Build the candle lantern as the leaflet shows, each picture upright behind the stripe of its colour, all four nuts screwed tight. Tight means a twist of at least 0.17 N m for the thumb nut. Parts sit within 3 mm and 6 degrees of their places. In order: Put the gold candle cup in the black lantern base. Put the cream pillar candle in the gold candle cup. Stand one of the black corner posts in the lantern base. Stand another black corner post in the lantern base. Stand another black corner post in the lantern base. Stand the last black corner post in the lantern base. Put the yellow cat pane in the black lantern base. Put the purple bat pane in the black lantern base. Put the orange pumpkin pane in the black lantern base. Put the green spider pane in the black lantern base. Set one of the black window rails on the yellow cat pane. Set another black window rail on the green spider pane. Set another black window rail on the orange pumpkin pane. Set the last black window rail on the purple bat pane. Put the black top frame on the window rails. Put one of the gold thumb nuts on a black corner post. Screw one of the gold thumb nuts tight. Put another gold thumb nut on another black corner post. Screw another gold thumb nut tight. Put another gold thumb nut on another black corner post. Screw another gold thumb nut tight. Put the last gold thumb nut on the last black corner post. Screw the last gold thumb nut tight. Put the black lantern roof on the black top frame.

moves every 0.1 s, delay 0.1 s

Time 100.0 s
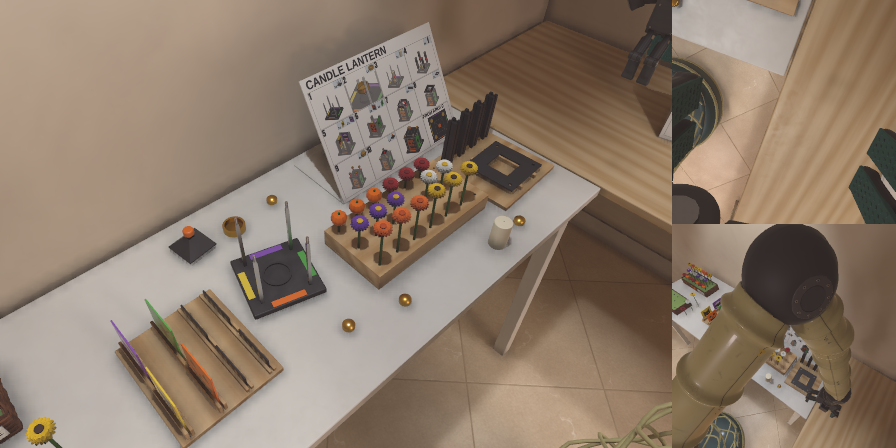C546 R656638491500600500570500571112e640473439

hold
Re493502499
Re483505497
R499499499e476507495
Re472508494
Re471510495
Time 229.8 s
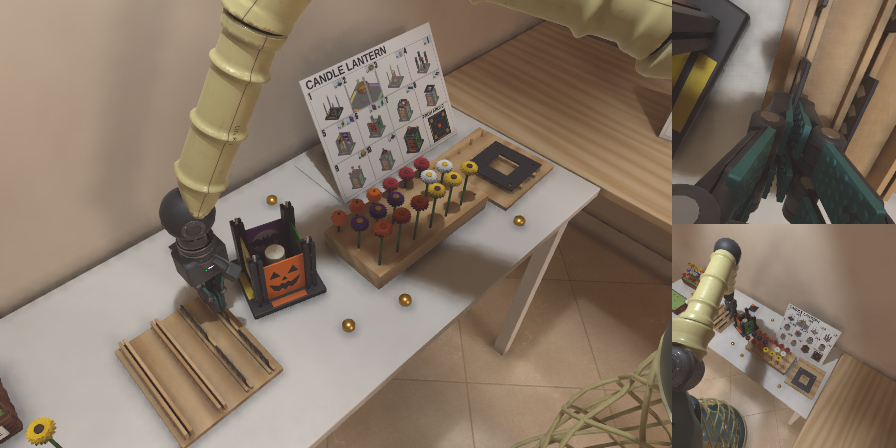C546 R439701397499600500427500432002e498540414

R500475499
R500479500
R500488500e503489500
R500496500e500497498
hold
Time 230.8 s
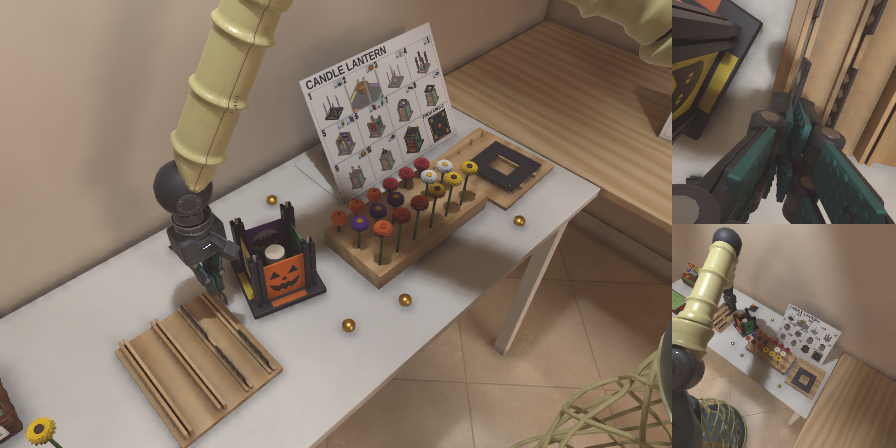C546 R441688399499600500425500434002e503529417

R516463516500509499500
R518460518500510499500
R519461520500510499500e522464511
R521471523500511500500
R522484524500512500500
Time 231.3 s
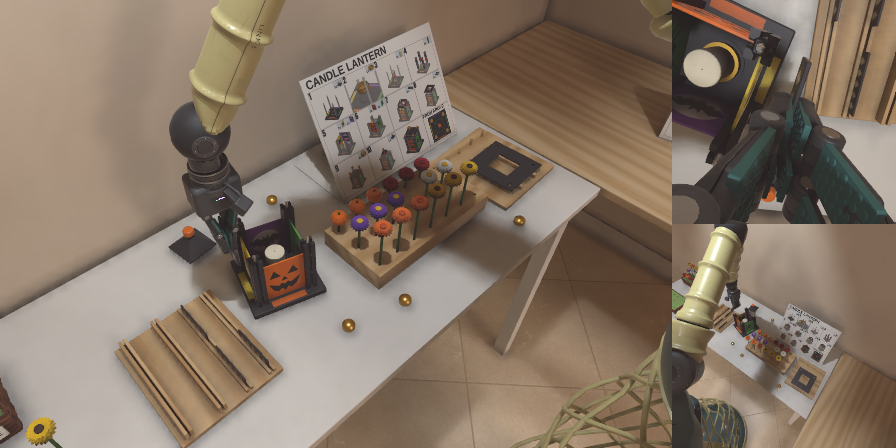C546 R450669409499600500414499450002e514510423

R517503518500508499500
R507515508500504499500
R500515502
R499508499501500500500
R501502498
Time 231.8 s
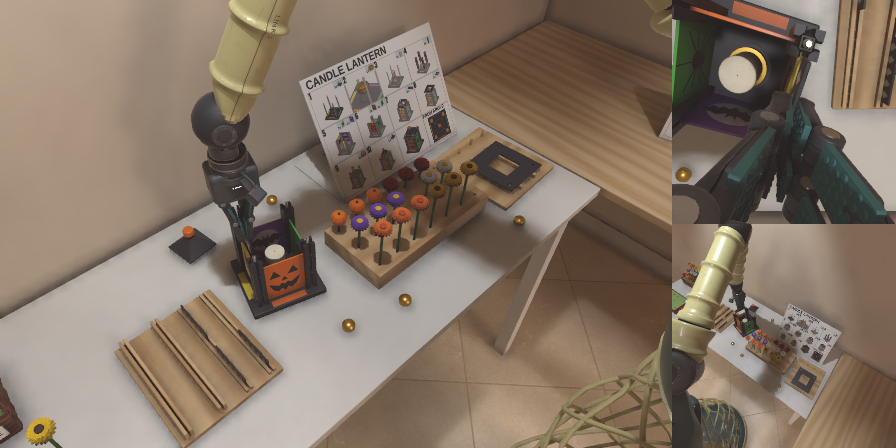C546 R454674414500600500410500457002e514511425

R502501499
hold
R499501499
hold
hold
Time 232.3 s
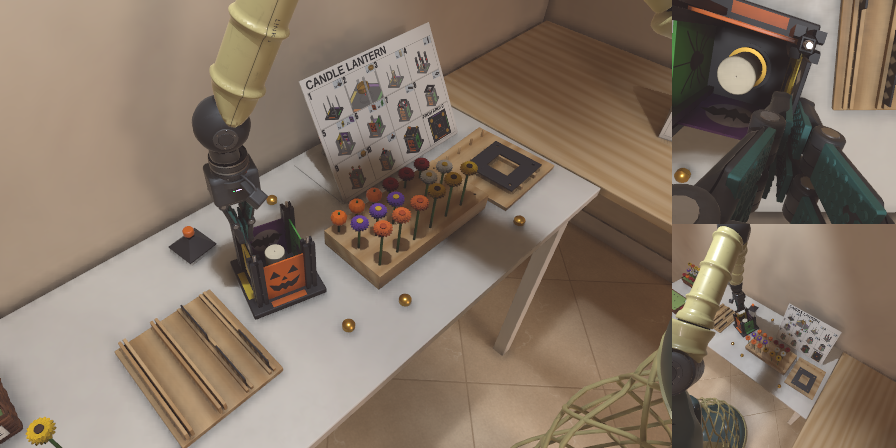C546 R454674414500600500410500457002e514512425

hold
hold
R501499500
hold
hold
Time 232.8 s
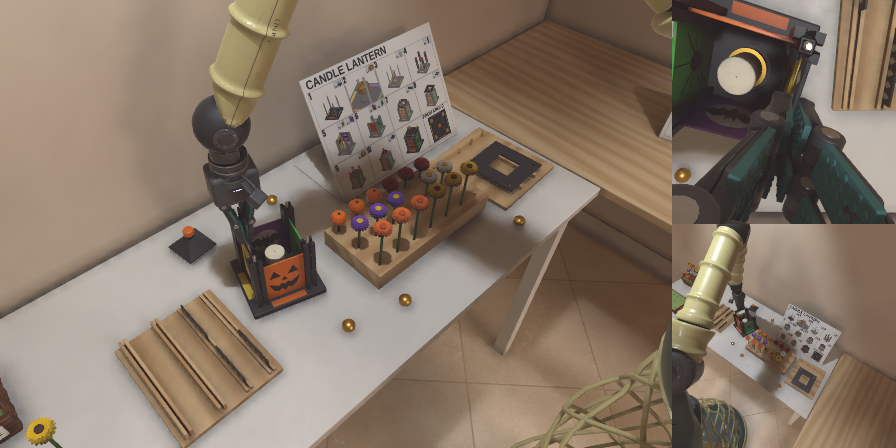C546 R455674414500600500410500457002e514512425

hold
R501500500
R500501500
R500504501
R500506501
hold
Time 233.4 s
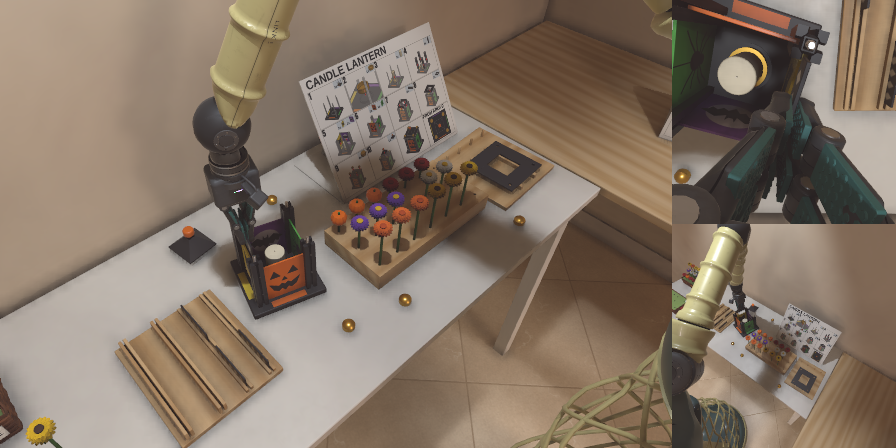C546 R455676415500600500410500457002e513513425

R500501500
hold
hold
R500507500
R500514499
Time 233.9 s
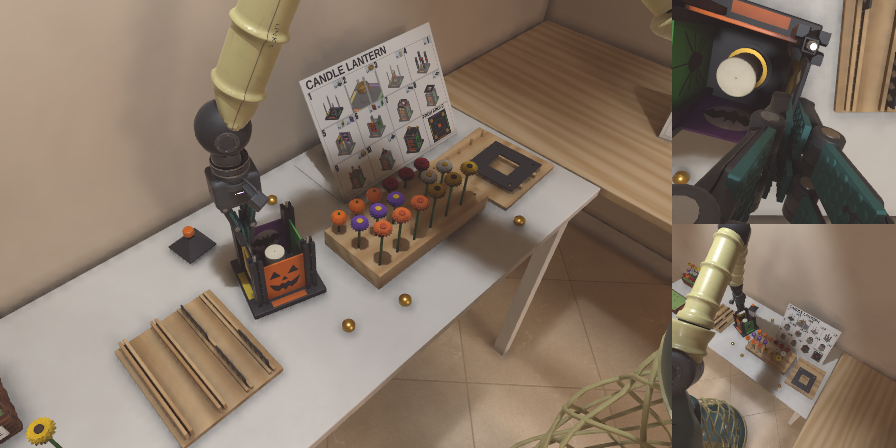C546 R455677414500600500410500457002e513514425

R500515500
R500511500500500500514
R499505499500500501512
hold
hold
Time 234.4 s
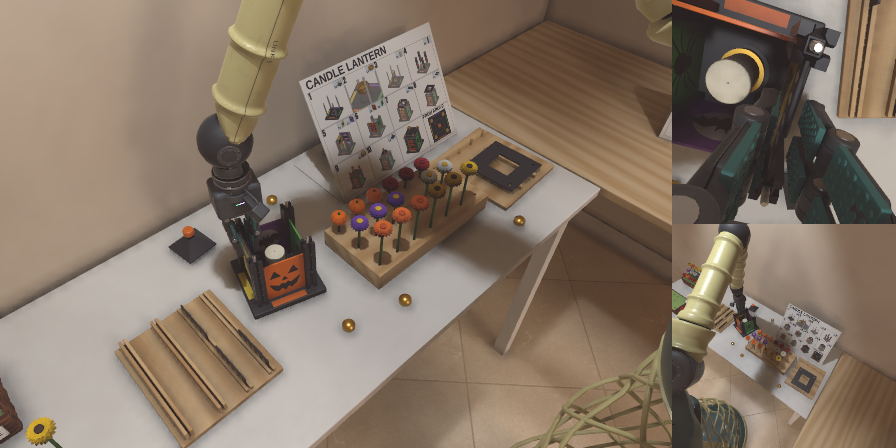C546 R455682414499600500410499457018e510518424

hold
hold
R501489500
R501477499500499500518
R502470490500497500500
R504470477500495499500e506475487
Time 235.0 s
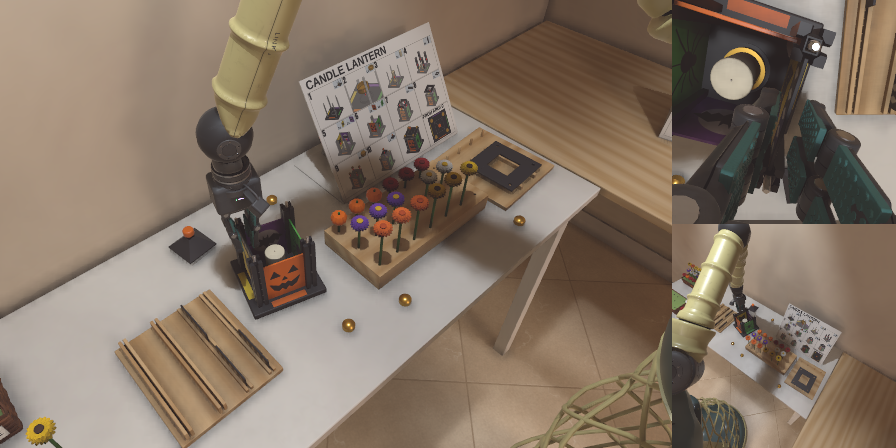C546 R455676414499600500410499456032e514512425

R504478463500493499500
R505488453500491500500
R505501450500490500500
R505511452500490499500
R504524458500491499500
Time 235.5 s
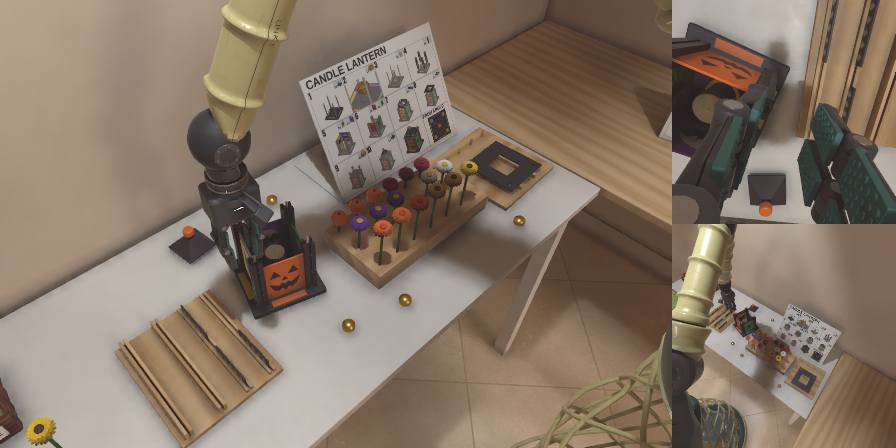C546 R457669392499600500418500442036e509506409

R503535466500493500500
R502542473500494500500
R502543480499495500500e478533475
R502537485499497500500e483529480
R502527489500498501500e488522485
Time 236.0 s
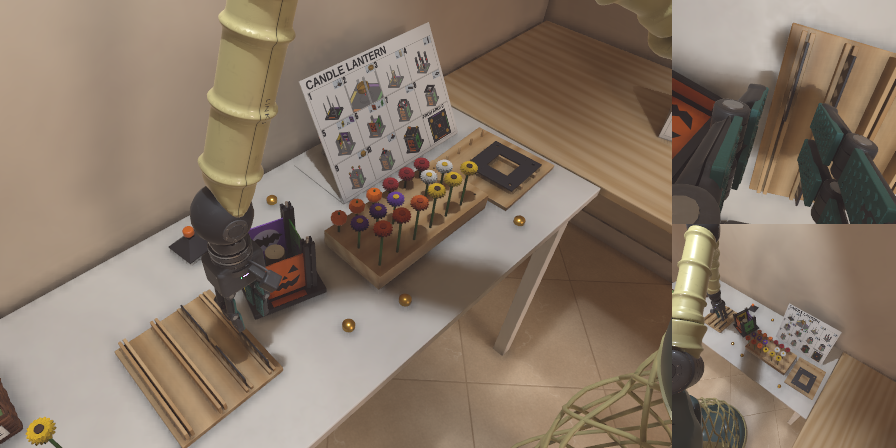C546 R459690376501600500426501433036e498521394

R501514494500499501500e494511492
hold
hold
hold
hold
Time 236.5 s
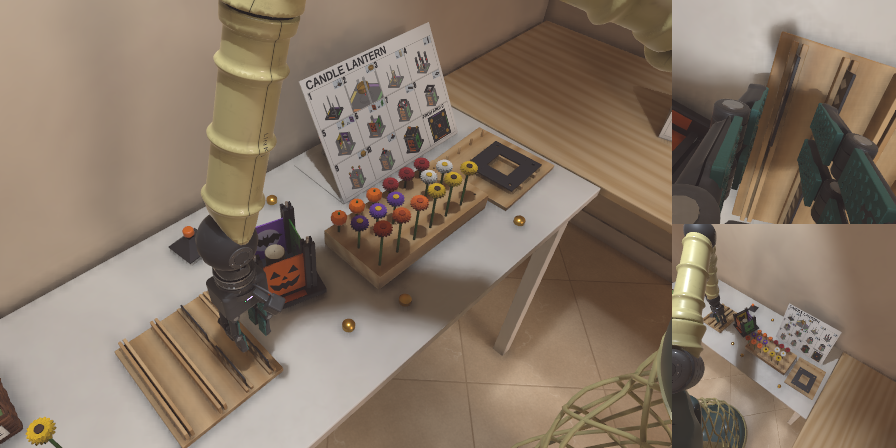C546 R459695374500600500427500432036e496524392

R500500500
hold
R500501501
hold
R500500501
hold
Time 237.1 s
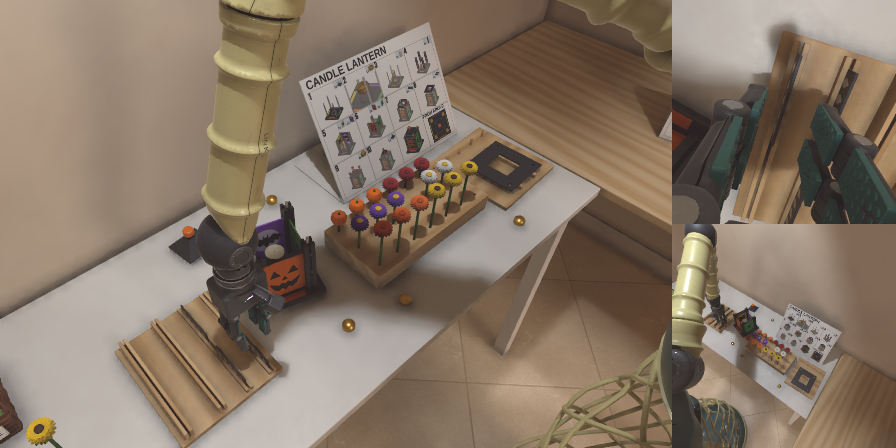C546 R459695375500600500427500432036e496524393

hold
R501513499500500500486
R501527499
R500531500
R500525502
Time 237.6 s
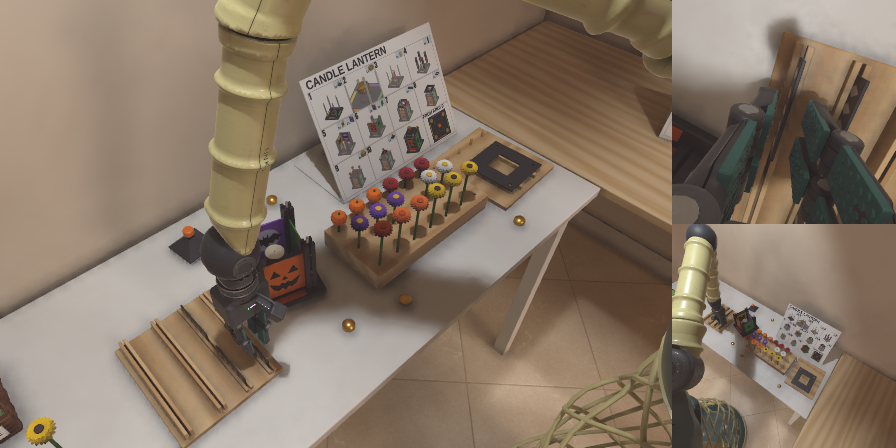C546 R459704375500600500427500432022e493532392

R501514500
hold
hold
R501500500500500500478
hold
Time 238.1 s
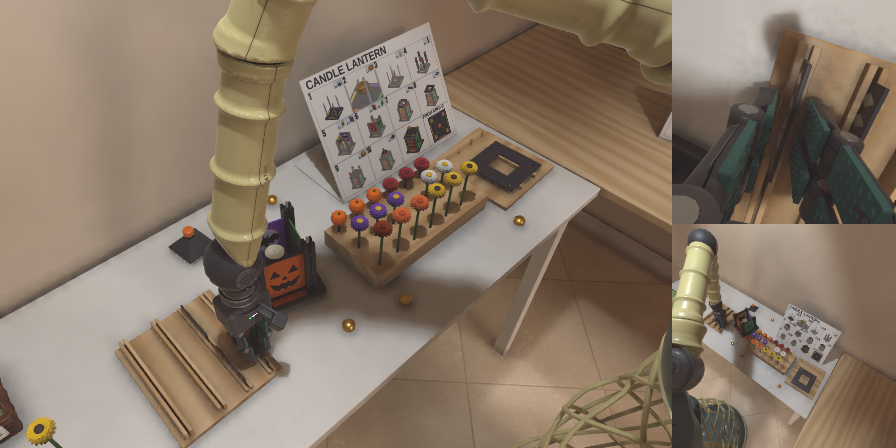C546 R459708375500600500427500432020e492536391

hold
hold
R500499499
hold
hold
R500491500
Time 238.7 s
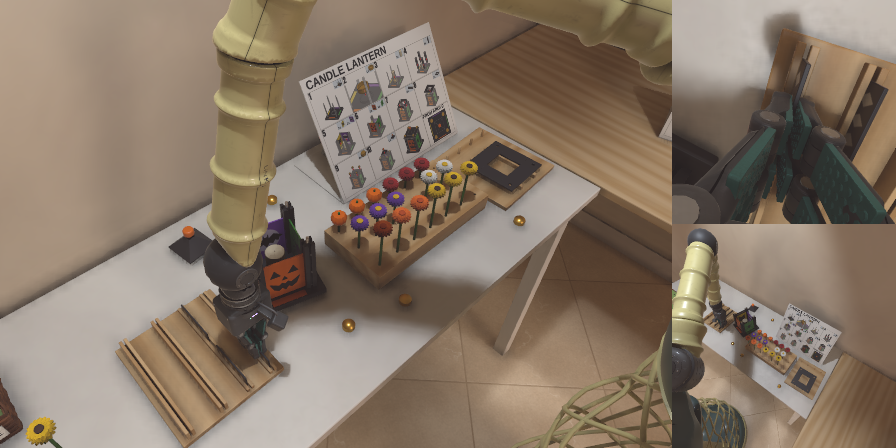C546 R460708375500600500427500432002e492536391

R500481500
R500475500
R501475500
R501477500
R500480500
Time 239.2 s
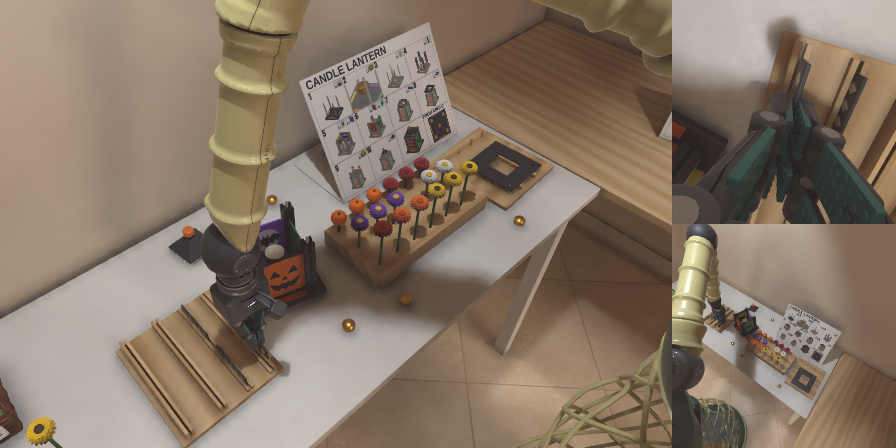C546 R460697375500600500427500432002e496525393

R499488500
hold
R500499500
hold
hold
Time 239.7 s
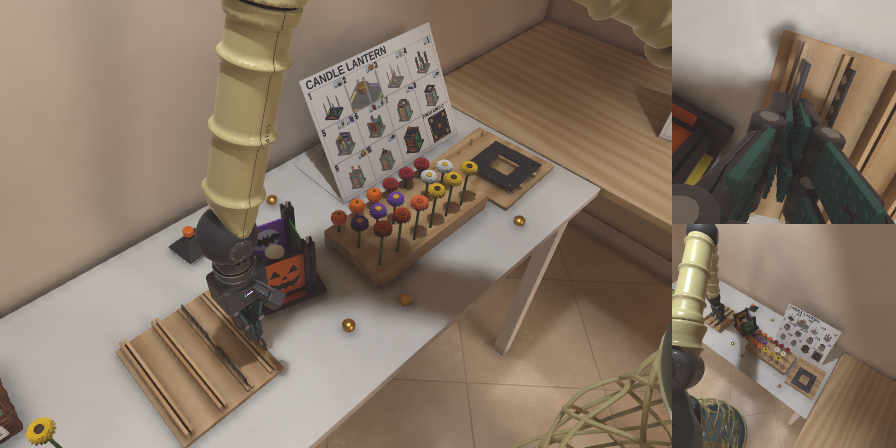C546 R459693375500600500427500432002e497523395

R500500499
hold
R500500498
hold
hold
hold
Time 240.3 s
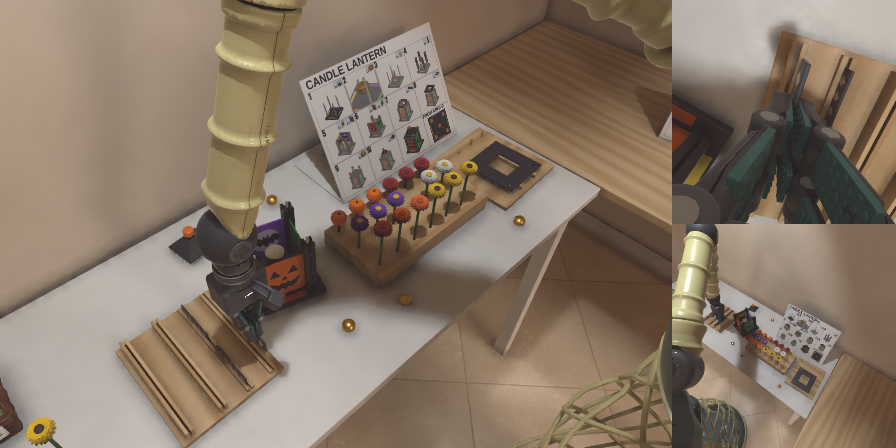C546 R459693375500600500427500432002e497523394

R502486505
R503472510500501500500e512475508
R506461516500503500500e518466515
R509457521501504500500
R511457527500505500500
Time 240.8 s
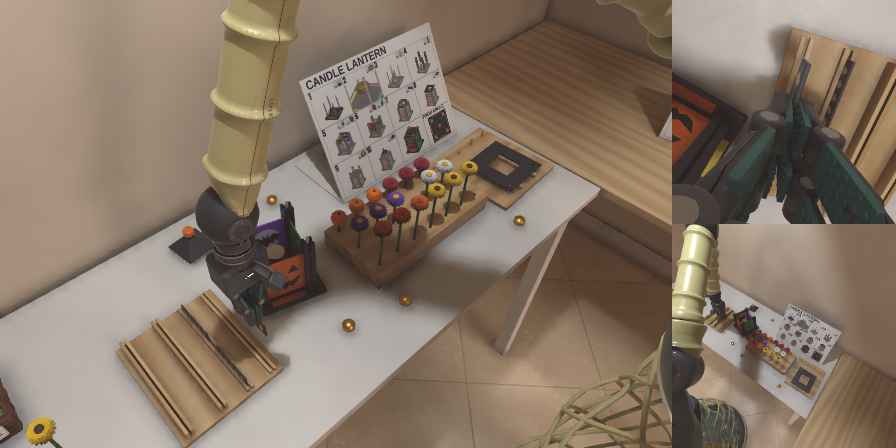C546 R461680380499600500425500434002e504509400

R513462534500506499500
R515473542500507499500
R517484548500508499500
R519494551500508499500
R520501551500508500500
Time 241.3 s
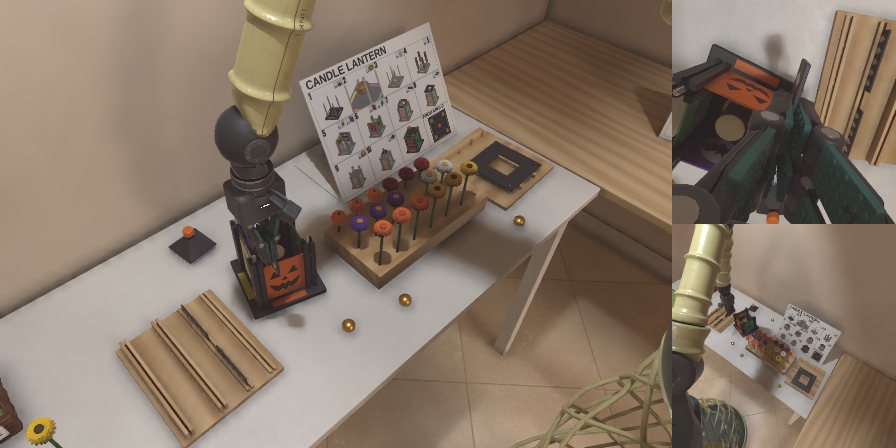C546 R469665402500600500417500444002e519498420

R520506551501509500500e516501526
R520510547501509500500e513505523
R514514532501506500500e504509515
R507518516e495512506
R502514505501501500500e492510499
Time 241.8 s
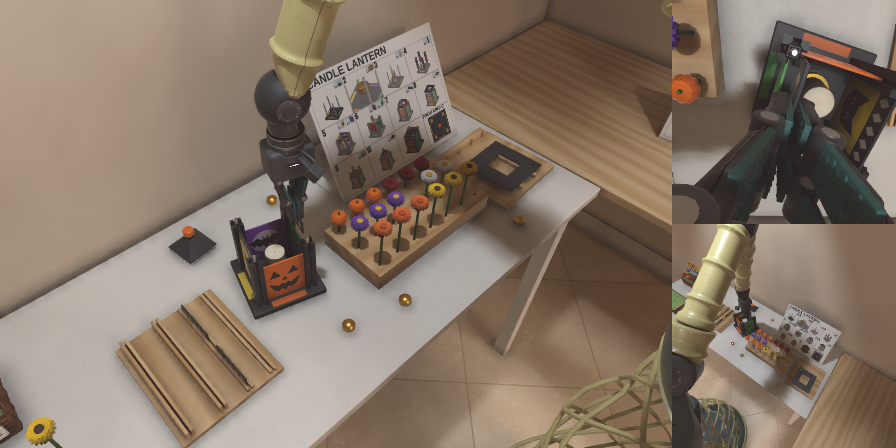C546 R478670425500600500410499456002e524503432

R500507500e495505498
R500502499e497502497
R501502499e498502498
Re499501499
R499500498
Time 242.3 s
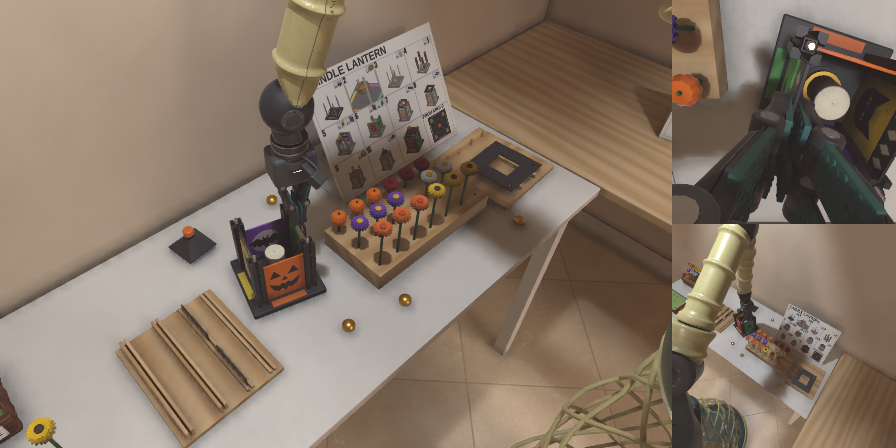C546 R478674426499600500410500457002e522504431

hold
hold
hold
hold
hold
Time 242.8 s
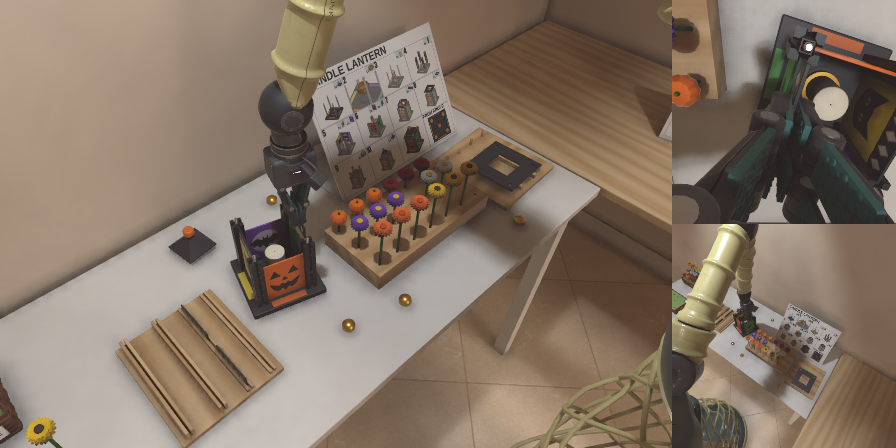C546 R478674425499600500410500457002e522504431

R501499500
R501499500
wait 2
R500500499
R500501499
R500503499
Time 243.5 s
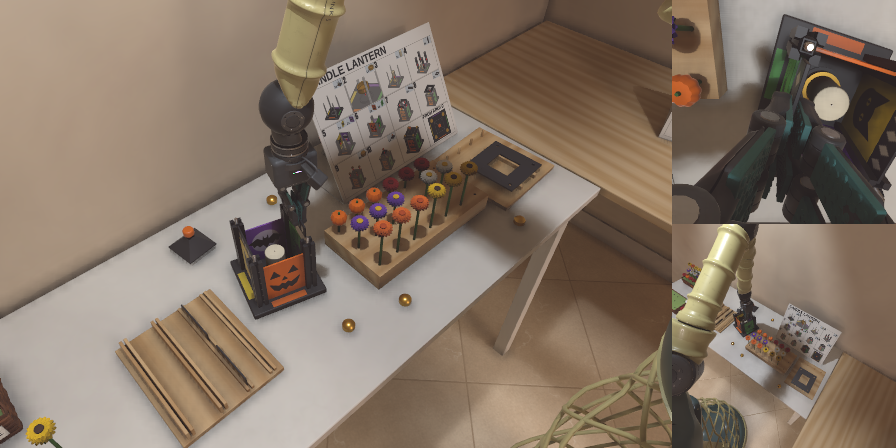C546 R478674425500600500410500457002e522504431

R500505499
hold
hold
hold
R501500499
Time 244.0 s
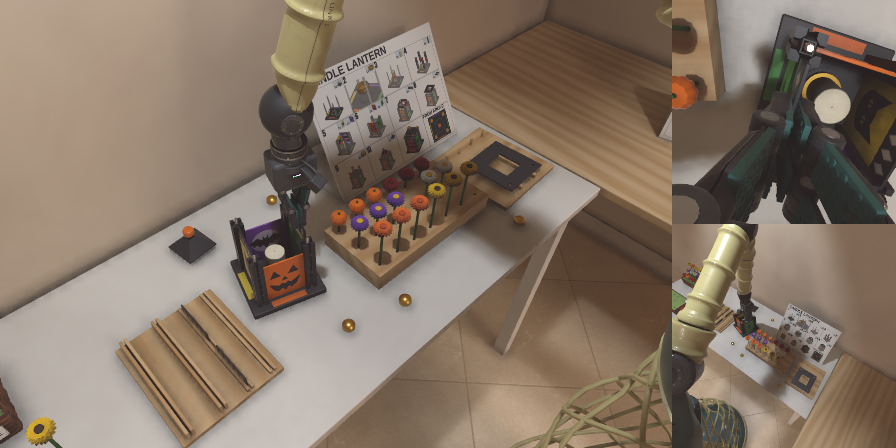C546 R478676425500600500410500457002e521506431

R501501499
R500507500
R499513500
R499514500
R500511500500500500514
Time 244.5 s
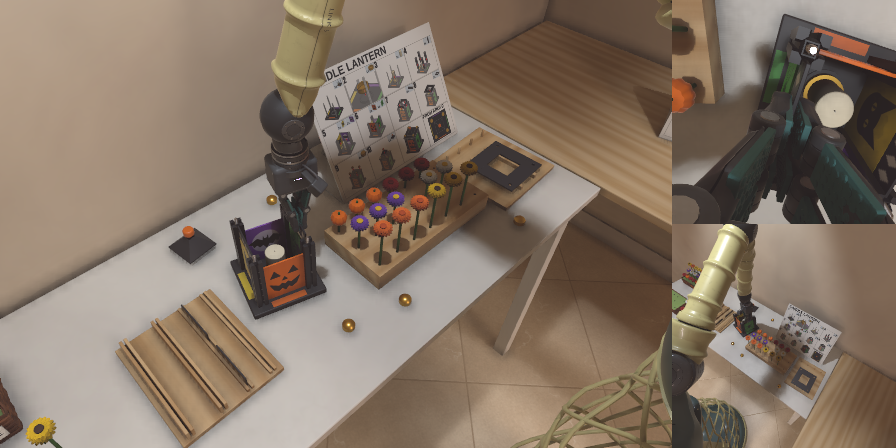C546 R478680425500600500410500457002e519509430

R500506500500500500512
hold
hold
hold
hold
R501486500
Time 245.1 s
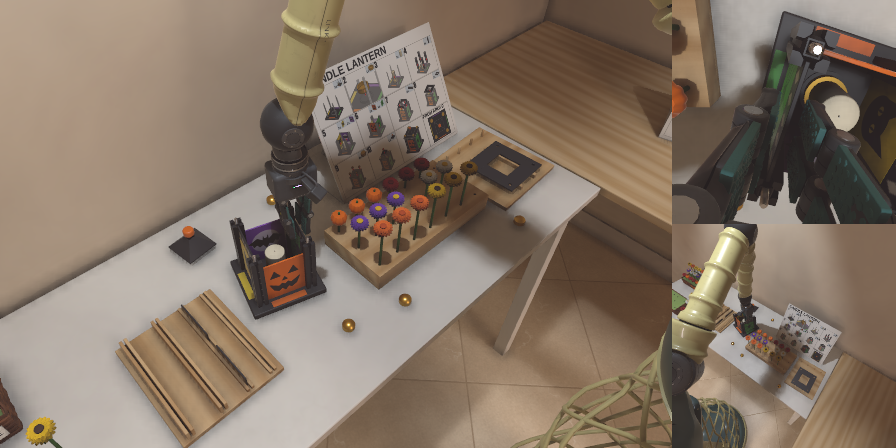C546 R478682426500600500410500457018e518511431

R499473498500499500518
R489469491500498500500
R478474483500496500500e503487493
R467483475500494500500
R459492470500493500500
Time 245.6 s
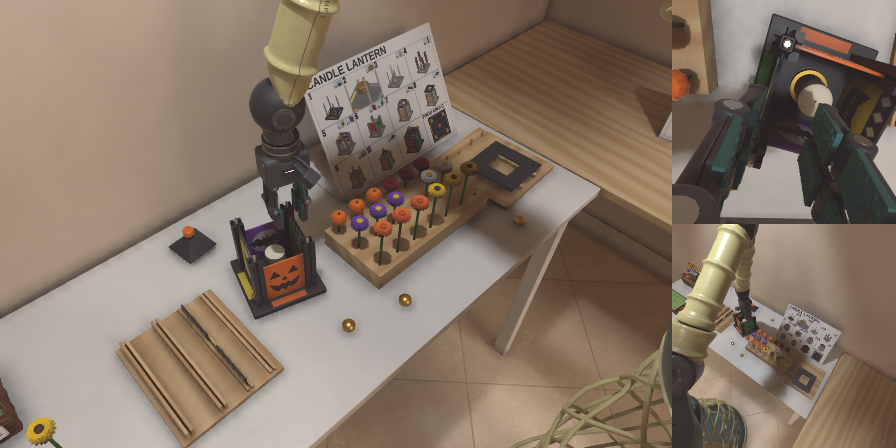C546 R472670421499600500412499452036e521503429

R458498469500493500500
R459501470500493500500
R460508469500493500500
R461516469500493500500
R464525470500493501500
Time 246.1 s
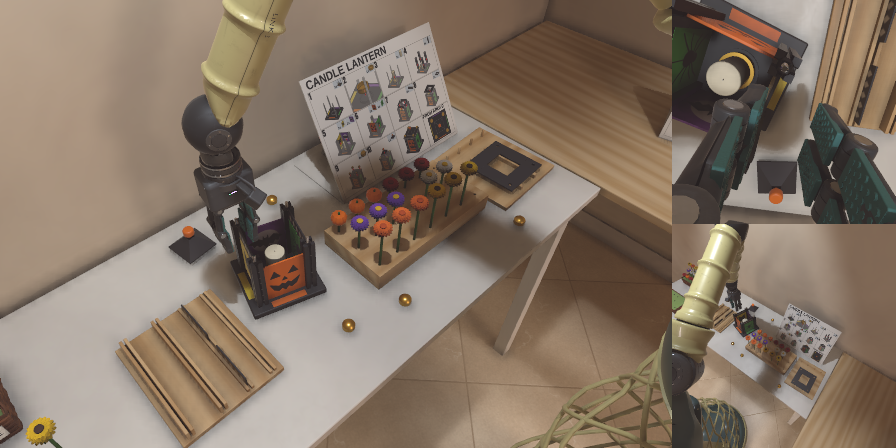C546 R449671404501600500419501441036e510514420

R468531473500494501500e475535480
R471537477499495501500e476539480
R474539479499495501500e478542482
R479536484500496501500e483538486
R485528488
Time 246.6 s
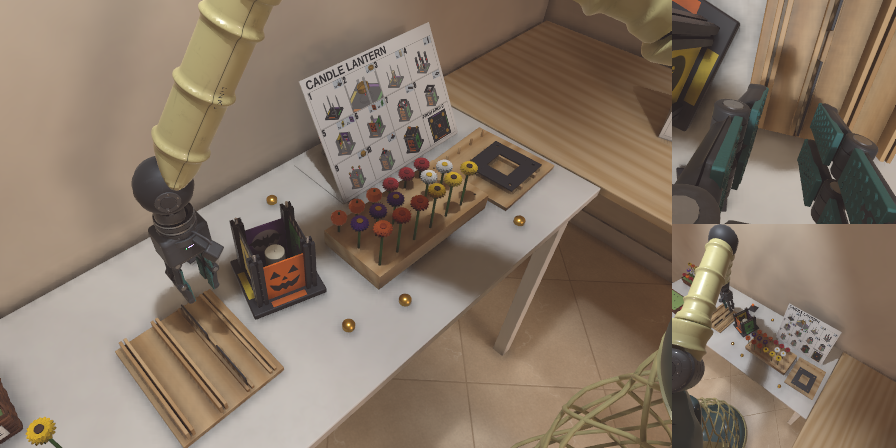C546 R433689390501600500426501433036e498535410

R493515494500499501500
R498504498
hold
R501500500500500501500
R501500500
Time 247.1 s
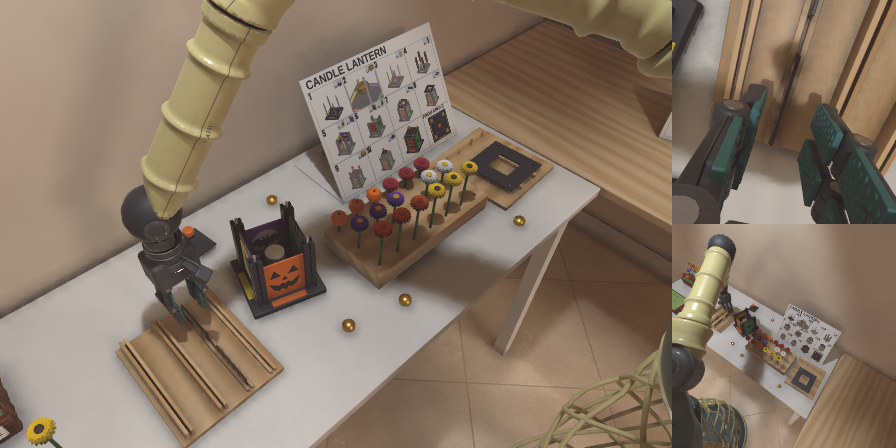C546 R430695388500600500427500432036e496539409

hold
hold
R501499501
hold
R500499501
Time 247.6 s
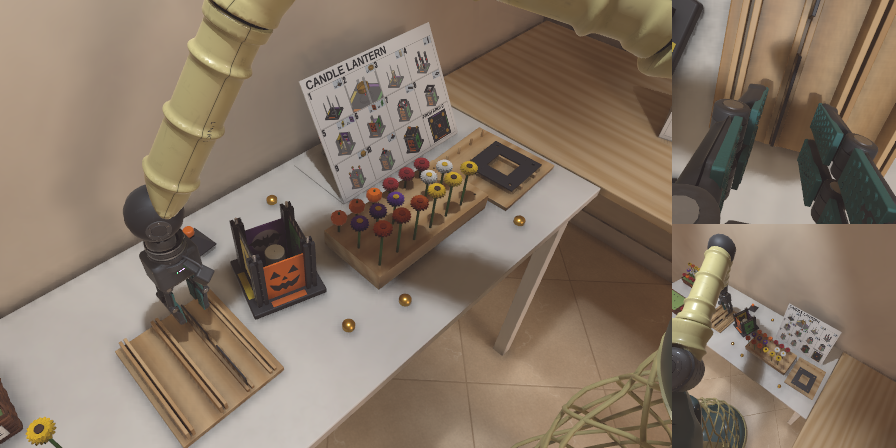C546 R430695388500600500427500432036e497539409

hold
hold
hold
R501513499500500500486
R501525498
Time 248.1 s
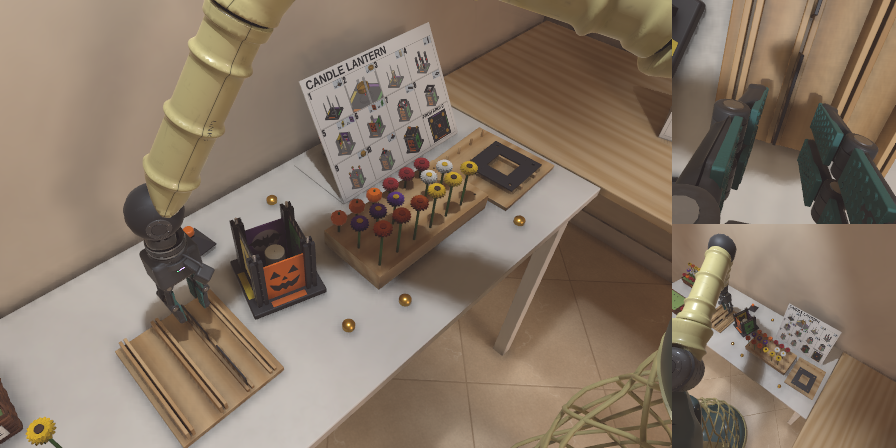C546 R430697388500600500427500432030e496541409

R501529498
R499524499
R500514499
hold
hold
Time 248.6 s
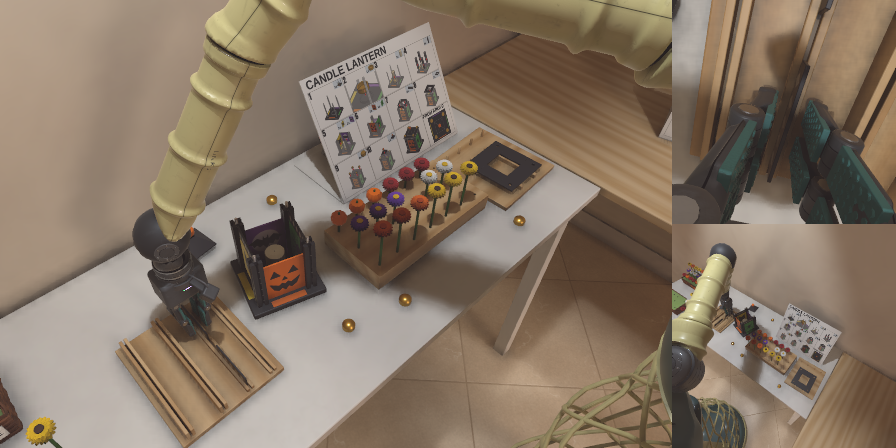C546 R430707388500600500427500432022e494550408

R500499500500500500478
hold
hold
hold
R501499499
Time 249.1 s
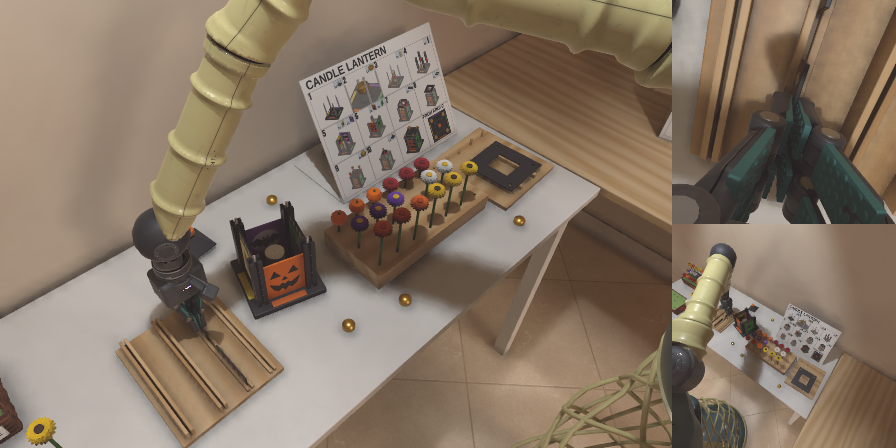C546 R430707388500600500427500432002e494550408

hold
hold
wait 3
R499500499
hold
hold
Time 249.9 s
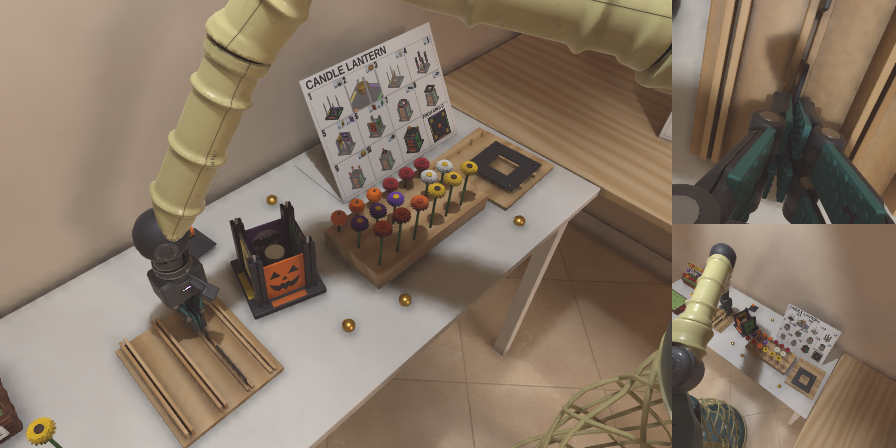C546 R430707388500600500427500432002e494550408

hold
R500491499
R499481498
R499475498
R501475499
R501476501e504480501
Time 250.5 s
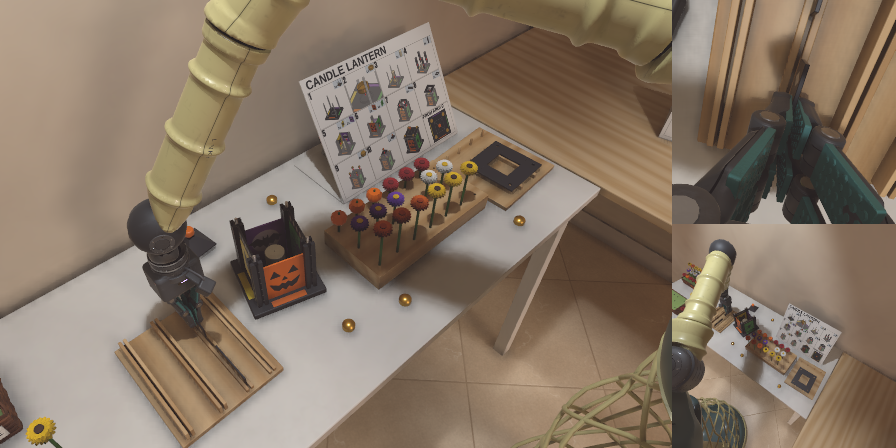C546 R430699387500600500427500432002e496542409

R501480501
R501488501
hold
hold
hold
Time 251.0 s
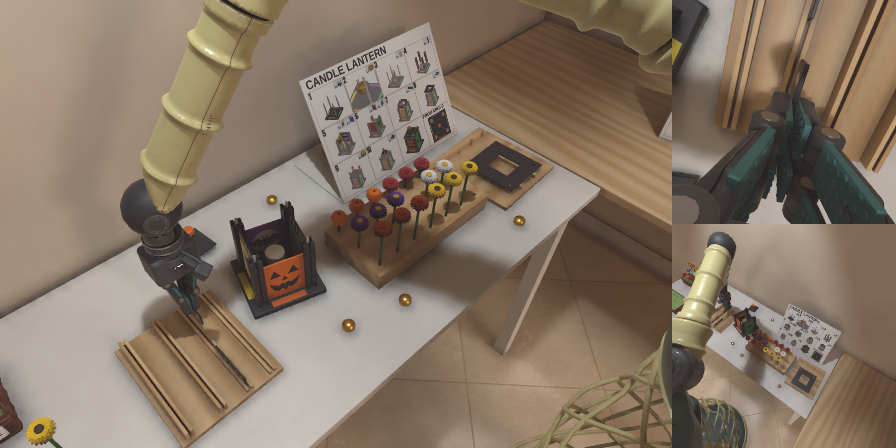C546 R430692388500600500427500432002e497537409

hold
R508489501500493500500
R516478505500485500500
R524467509500479500500
R530460511500475500500
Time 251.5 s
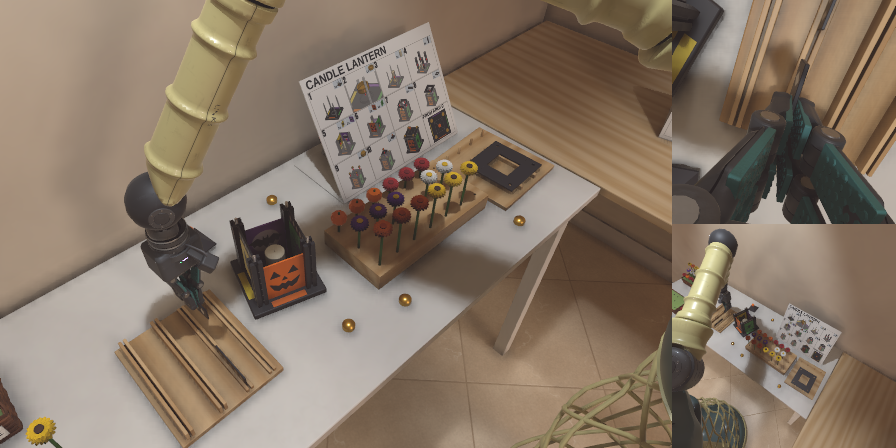C546 R434686390500600500438500422002e502528415

R533459513500472500500
R536462515500469499500e533467534
R541469518500465498500e535474537
R546478520500461499500
R548492521500459499500
